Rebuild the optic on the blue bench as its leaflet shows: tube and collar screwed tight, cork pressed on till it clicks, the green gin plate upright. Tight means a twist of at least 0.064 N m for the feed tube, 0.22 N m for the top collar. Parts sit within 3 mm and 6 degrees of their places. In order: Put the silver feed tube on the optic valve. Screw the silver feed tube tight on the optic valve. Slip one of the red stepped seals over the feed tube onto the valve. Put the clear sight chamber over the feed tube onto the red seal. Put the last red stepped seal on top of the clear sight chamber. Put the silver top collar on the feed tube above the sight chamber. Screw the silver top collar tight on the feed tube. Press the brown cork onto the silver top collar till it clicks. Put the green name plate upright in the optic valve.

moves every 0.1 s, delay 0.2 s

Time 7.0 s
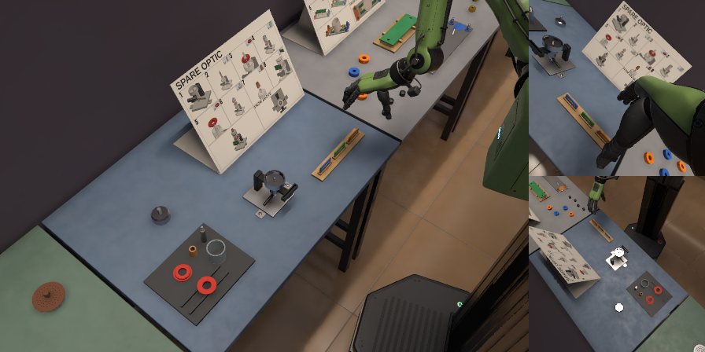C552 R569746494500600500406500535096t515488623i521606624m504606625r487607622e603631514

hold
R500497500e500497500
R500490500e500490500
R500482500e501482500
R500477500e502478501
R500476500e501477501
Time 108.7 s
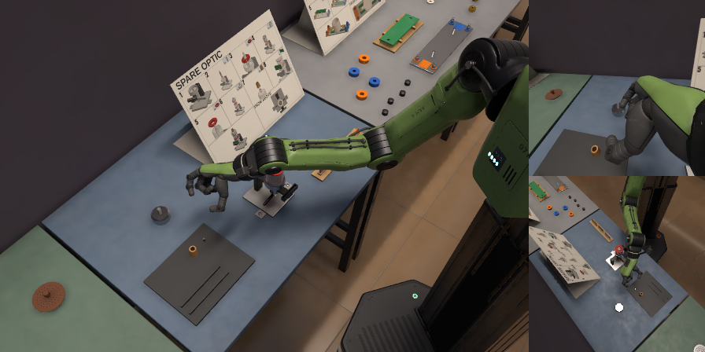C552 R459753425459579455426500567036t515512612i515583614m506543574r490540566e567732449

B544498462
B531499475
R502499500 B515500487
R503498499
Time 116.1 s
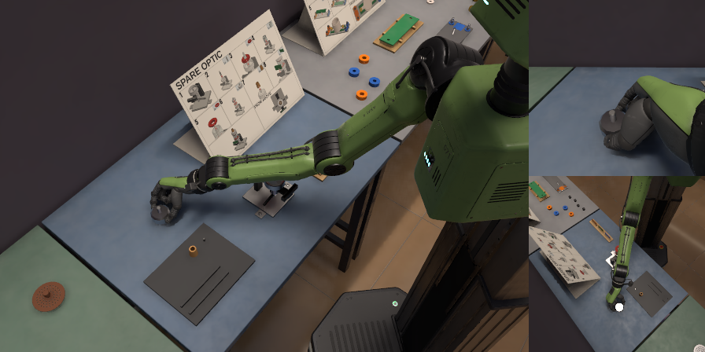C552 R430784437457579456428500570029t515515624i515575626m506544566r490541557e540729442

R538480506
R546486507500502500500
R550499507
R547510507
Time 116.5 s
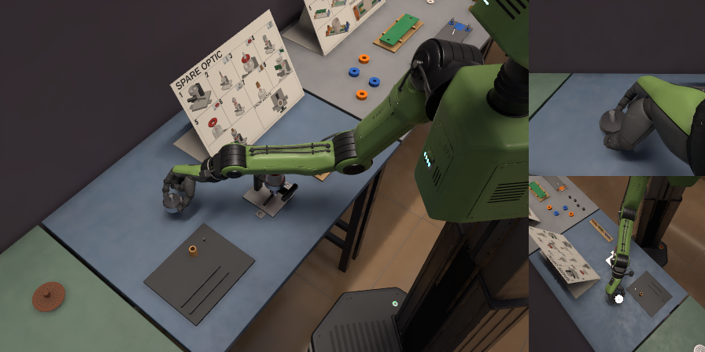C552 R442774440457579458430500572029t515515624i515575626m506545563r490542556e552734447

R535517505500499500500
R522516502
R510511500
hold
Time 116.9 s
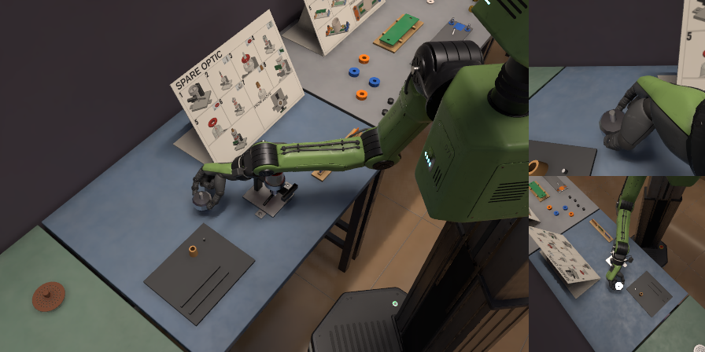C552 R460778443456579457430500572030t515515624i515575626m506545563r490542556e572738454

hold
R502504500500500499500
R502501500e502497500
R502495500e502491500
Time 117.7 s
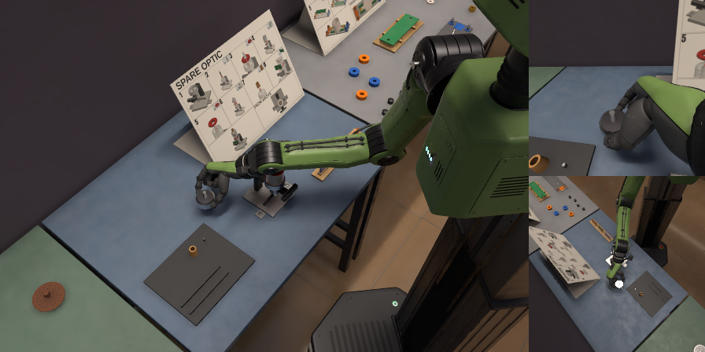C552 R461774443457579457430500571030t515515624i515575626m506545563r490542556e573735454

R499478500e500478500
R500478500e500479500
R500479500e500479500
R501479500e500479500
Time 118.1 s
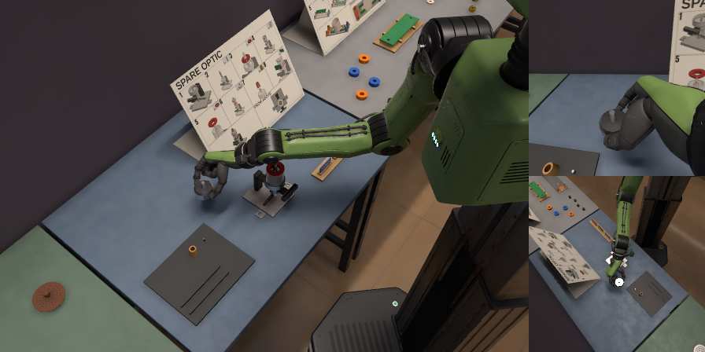C552 R461764443456579458430500572030t515515624i515575626m506545563r490542556e573725454

R500483500e500479499
R500490500e500484499
hold
hold
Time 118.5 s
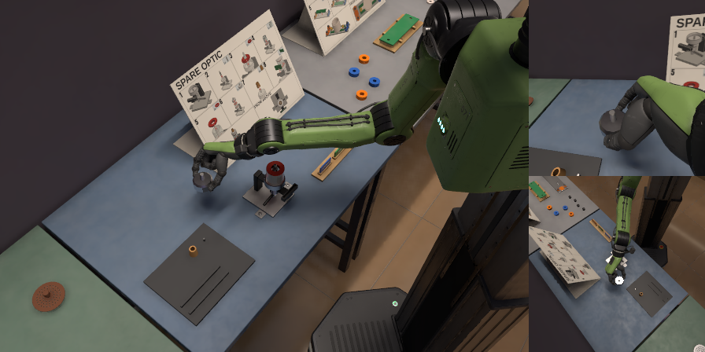C552 R461756443457579457430500571030t515515624i515575626m506545563r490542556e573716454

hold
hold
hold
R510496501
R522493503
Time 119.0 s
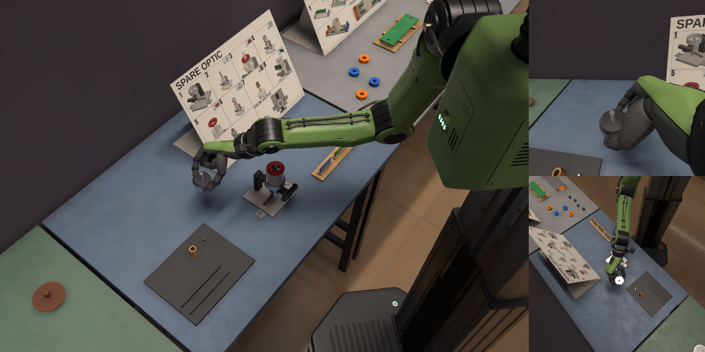C552 R461756443457579457430500571030t515515624i515575626m506545563r490542556e573714454

R535489506
R543487507
R547486508500499500500
R547486508500498500500
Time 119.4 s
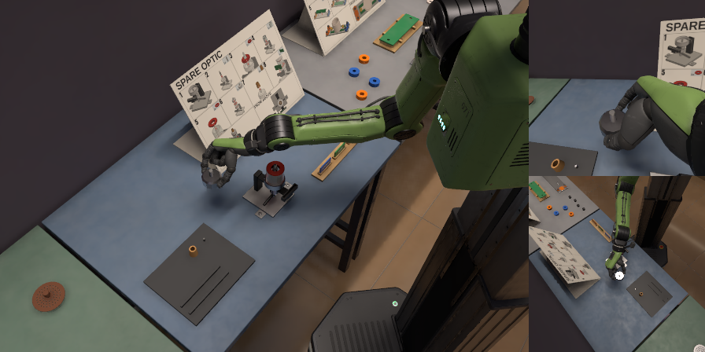C552 R469753445457579458430500572030t515515624i515575626m506545563r490542556e581714458

R547486508500496500500
R547486508500494500500
R546487508500491500500
R541490507499489500500
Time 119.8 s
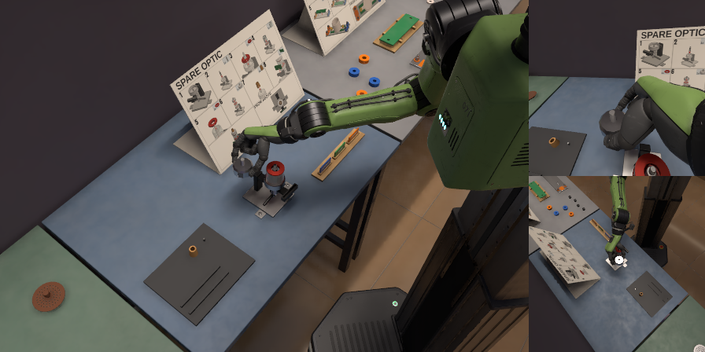C552 R489747449458580457428500570030t515515624i515575626m506545563r490542556e599706472

R528499504499491500500
R515507502499495500500
R506507500500498500500
hold
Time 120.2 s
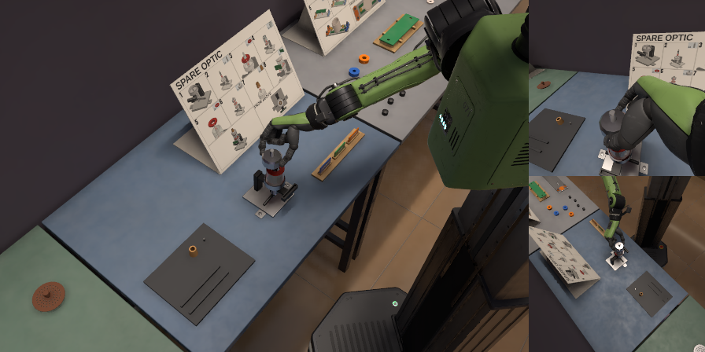C552 R505744452464579451420500559030t515515624i515575626m506545563r490542556e609690490

hold
R501500501500500500500
R500500501
hold
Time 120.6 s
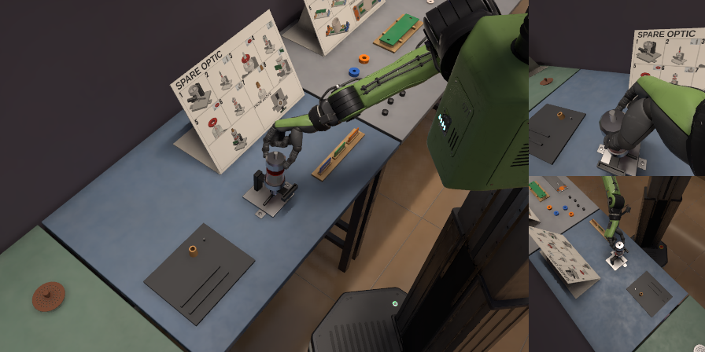C552 R507745452465579450418500558030t515515624i515575626m506545563r490542556e610689490

R498504500500501500500
R498509500
R498511500500501500500
R499509500500501500500
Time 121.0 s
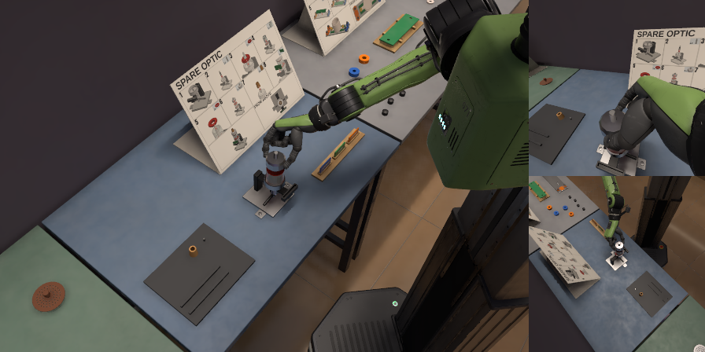C552 R507746452465579450419500558030t515515624i515575626m506545563r490542556e610690490

R500505500
hold
hold
Rt498493500i499506500m499497499r500498501
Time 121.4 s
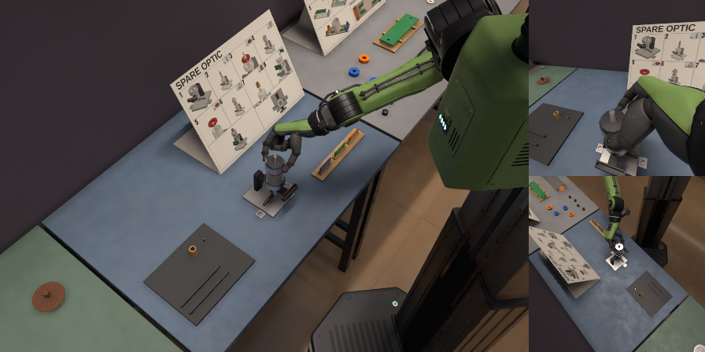C552 R506749452464579451419500559030t515515624i515574625m506545563r490542556e611693486

Rt497487499i498508500
Rt497487499m499498500
Rt498489499i500508500m500498501r500498501
Rt499494500i503508500
Rt500499501i503508500r500498501
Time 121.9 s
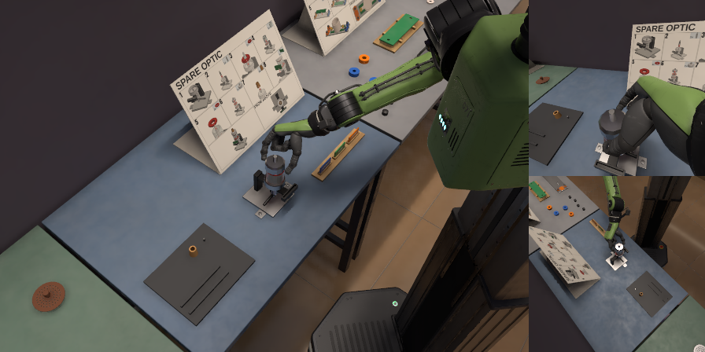C552 R506750452464579451419500559042t513504624i514581625m505542563r490540557e611693486

Rt500502501i503506500
Ri503503500
Ri503501500
Ri503500500
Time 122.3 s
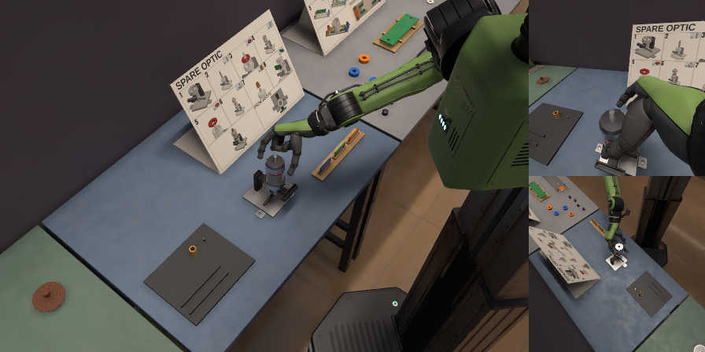C552 R506750452464579451419500559050t512500624i517591626m506540564r490538559e611693486

hold
hold
R500499498504501497500
R499499496508502494500
R498498495511502492500
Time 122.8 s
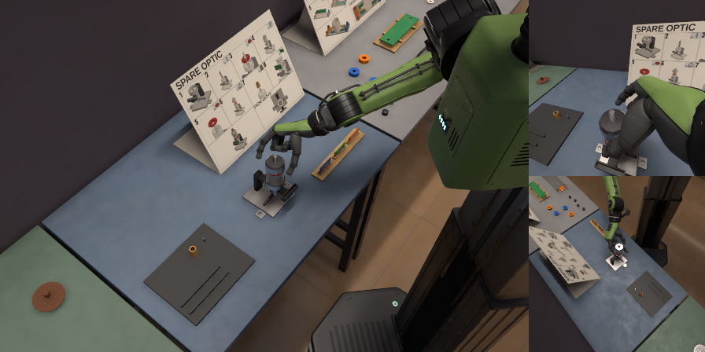C552 R506750452464579451419500559050t512501624i521591626m506540564r490538559e611693486

R498498495512500490500
R498498495513498490500
R498499496513495490500
R499499497513493491500
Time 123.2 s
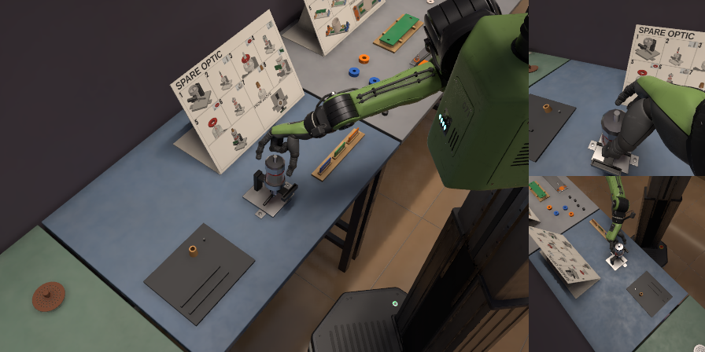C552 R506749451472589464421500561050t512501624i521591626m506540564r490538559e609699480

R500499498512491491500
R500499499512490492500
R499499500511489493500
R499499500511488495500
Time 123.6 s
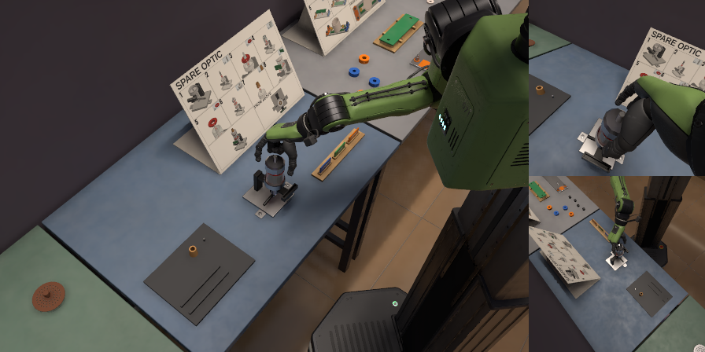C552 R506749450487597480415500553050t512501624i521592626m506540564r490538559e604705473

R500500500510488495500
R500500501508489496500
R500500501506492498500
R500499500503495499500
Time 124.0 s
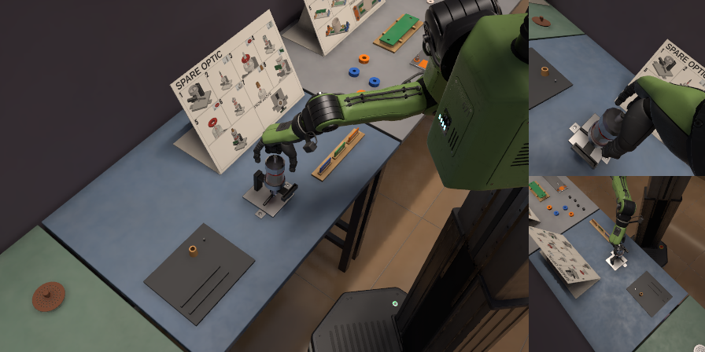C552 R506749451498600494407500538050t512501624i521592626m506540564r490538559e600707470

hold
hold
R500500500500500500500
R502500501
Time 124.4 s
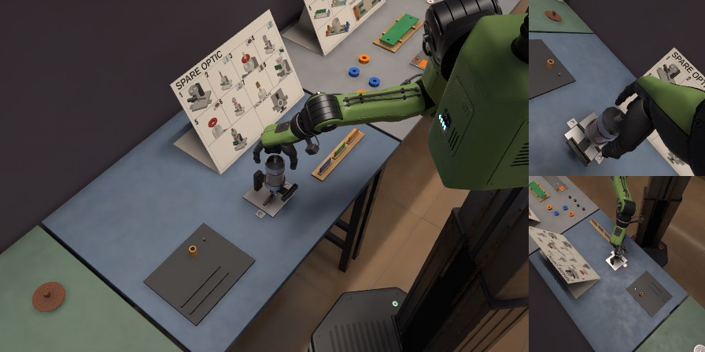C552 R506749452500600500405500530050t512501624i521592626m506540564r490538559e600708469

R515500506500501500500
R528500511
R532500512500499500500
R529500508500497500500
R525499498500494500500i500493501
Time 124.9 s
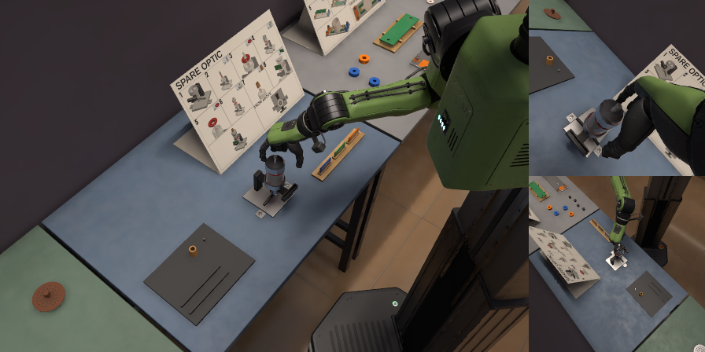C552 R512749454500600500405500531050t512501624i521593625m506540564r490538559e605703475

R520499488500491500500i501492501
R512500480500491500500i502492501
R503500476500492500500i503496501
R494501475500494500500
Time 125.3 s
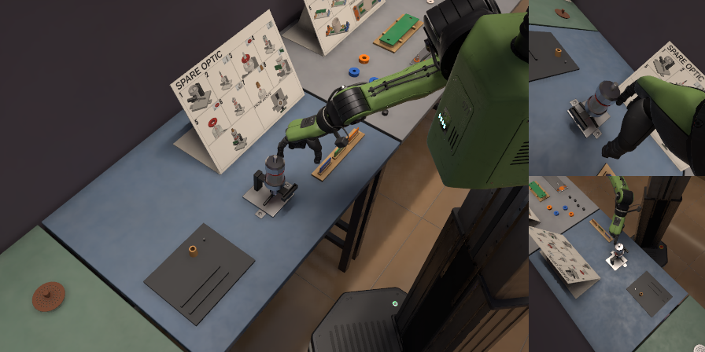C552 R523749455500600500403500524049t512501624i518591625m506540564r490538559e613695482

R486501478
R479501484
R475501492500501500500
R475502503500504500500
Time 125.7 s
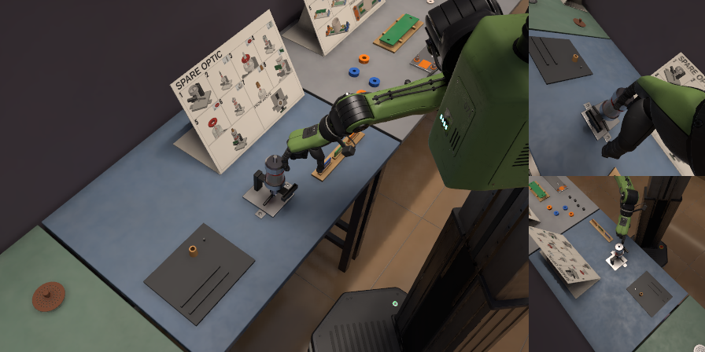C552 R522749446500600500401500516044t512501624i521580627m506540564r490538559e614702471

R479502513500507500500i499505500
R488501520500509500500
R497501523500509499500
R506502524500508499500m500501502
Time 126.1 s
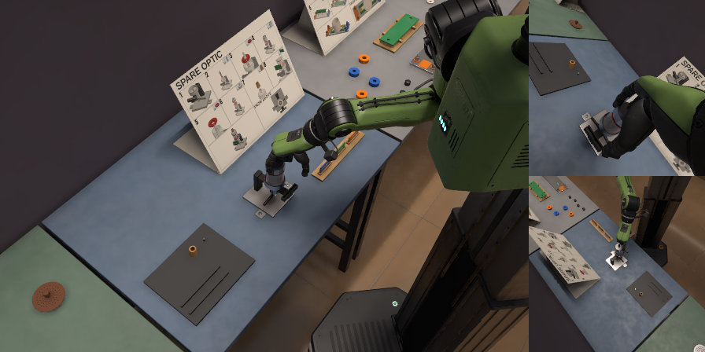C552 R512749445499600500402499520047t512501624i524586627m505540563r490538559e606707466

R514502522500506499500i497492500m500501503
R522501516i499493501m500500501
R526500508500499500500
R525499497500494500500m500500499
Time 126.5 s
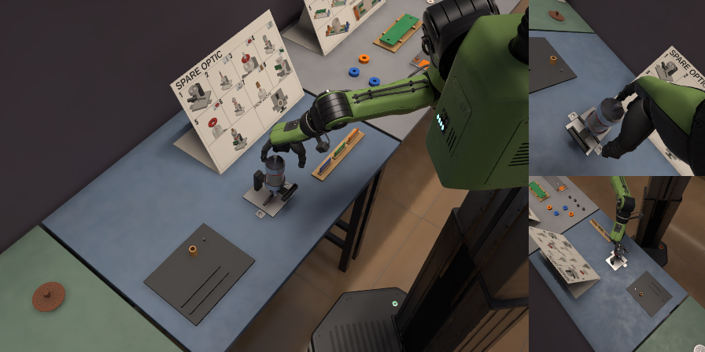C552 R513749454500600500404500530052t512501624i522595625m505541565r490538559e606703475

R521499487500491500500m500500499
R511500480500491500500
R502500475500492500500i502500500
R494501475500494500500
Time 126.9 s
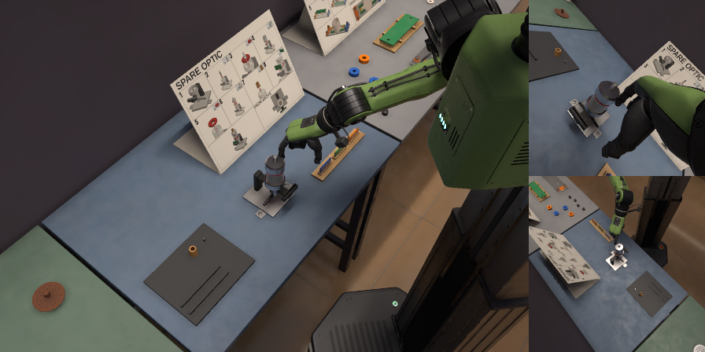C552 R523749455500600500403500524048t512502624i520589626m505541564r490538559e613695482

R486501477500496500500
R479501484
R475501493500501500500
R476501504500505500500
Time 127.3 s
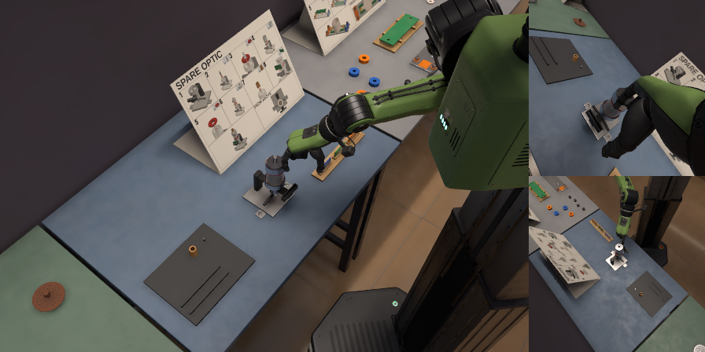C552 R522749446500600500401500516045t512501624i521582627m505540564r490538559e614702471

R480501513499507500500
R488501519500508500500
R497501523500509499500i498499500
R506501523500508499500m500500501
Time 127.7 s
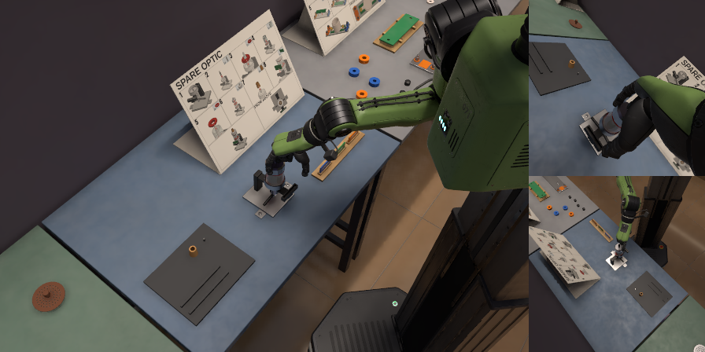C552 R512749445500600500402500520048t512501624i525589627m505540564r490538559e606707466

R513501521500506500500
R520501515500503500500i498491501
R525500508500499500500
R525499497500494500500i500493501
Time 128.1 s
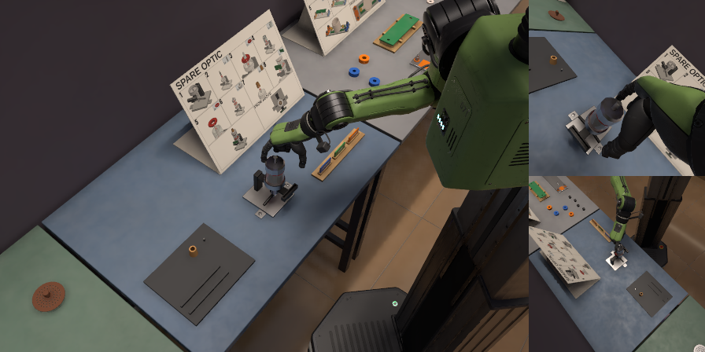C552 R513749454500600500405500530052t512502624i524597625m505540564r490538559e606703475

R521499488500491500500
R512500480500491500500
R503500475500492500500
R493500474500493500500
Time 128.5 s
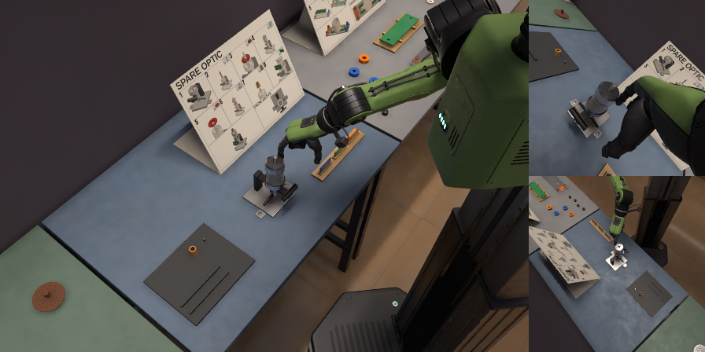C552 R523749455500600500403500524049t512502624i519591626m505540564r490538559e613695482

R485501476i503506500
R479501484i501507500
R475501492500501500500
R473501502500504500500
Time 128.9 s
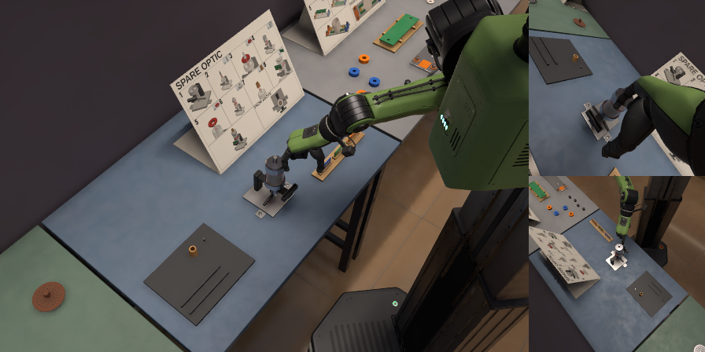C552 R522749446500600500401500516045t512501624i522582627m505540564r490538559e614702471

R473501510500507500500
R477501519500510500500
R483500523500511500500
R491500516500507500500m500500499
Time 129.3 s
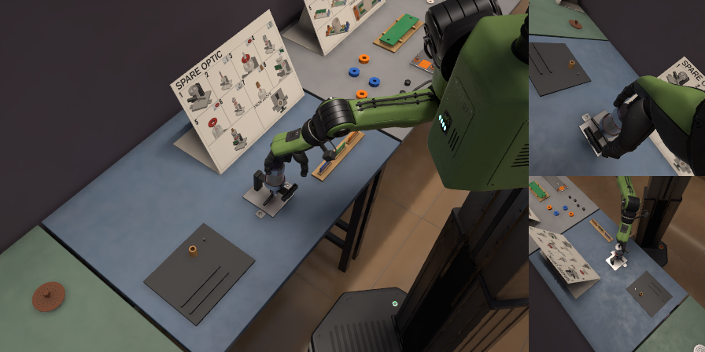C552 R511749445500600500402500520048t512501624i523589627m505540564r490538559e605708465

hold
hold
hold
hold
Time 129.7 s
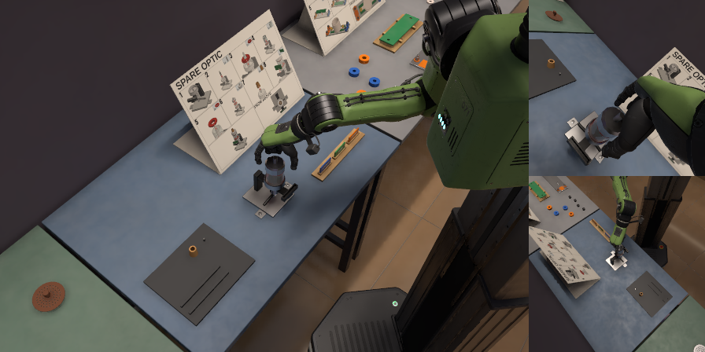C552 R507749452500600500405500530048t512501624i522589627m505540564r490538559e600707469

R499500494500498500500
R500500488500495500500
R507499490500495500500
R514499497
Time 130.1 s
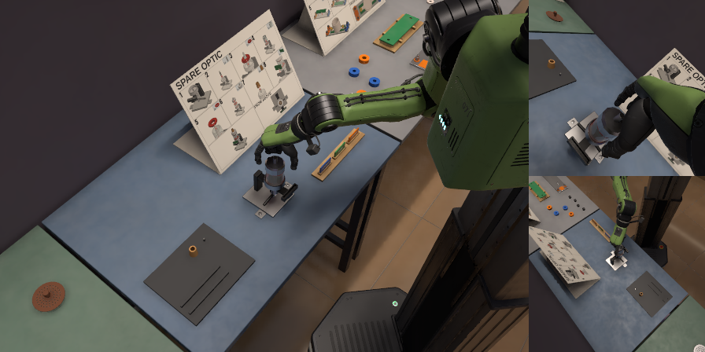C552 R507749451500600500404500529048t512501624i522589627m505540563r490538559e600708468

R514500508500502500500
R511501516500505500500
R512501518500505500500i499496500
R516501516500504499500i499495501
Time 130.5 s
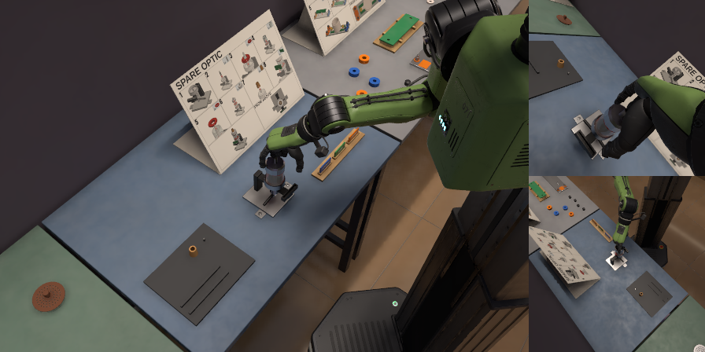C552 R510749449500600500403500526050t512501624i523594626m505540563r490538559e604706469

R520500514
R519499512500502500500i500494501
R504499510500504500500i501498500
R488501508500506500500i501503500
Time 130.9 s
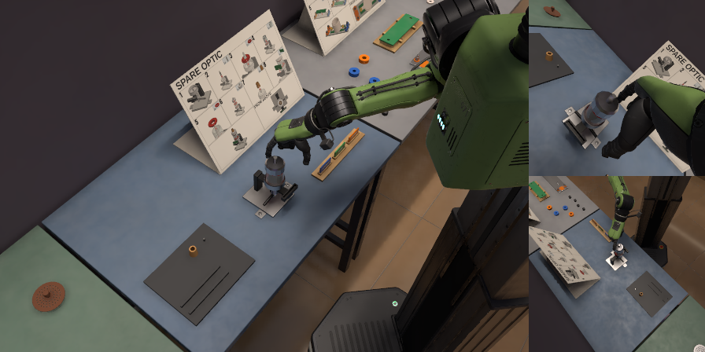C552 R516749456500600500405500531052t512502624i522596626m505540563r490538559e608700479

R485501503503501499500
R491500499506493498500
R496500496508487497500
R498500495508485498500
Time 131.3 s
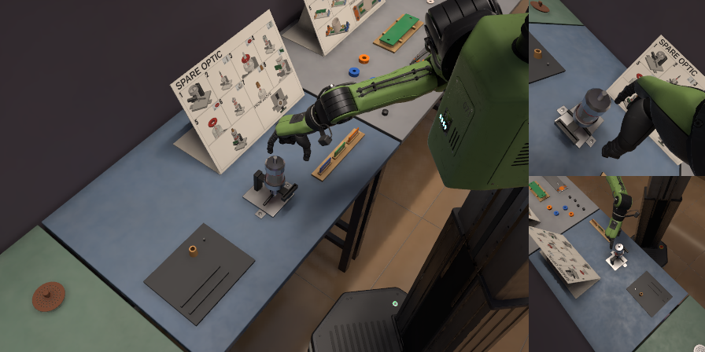C552 R515749459500600501406500535051t512501624i523595626m505540563r490538559e606699481

R498500495508484499500
R497500495508484499500
R497500495508484499500
R497500496508484499500
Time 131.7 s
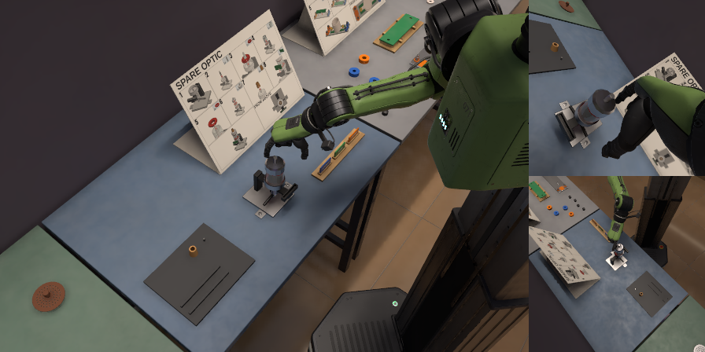C552 R513749458502599513401500515051t512501624i523596626m505540563r490538559e605701478

R498501495508484500500i501500500
R499501495508484501500i502501500
R500501495508484501500i502501500
R500501494508484501500i502501500
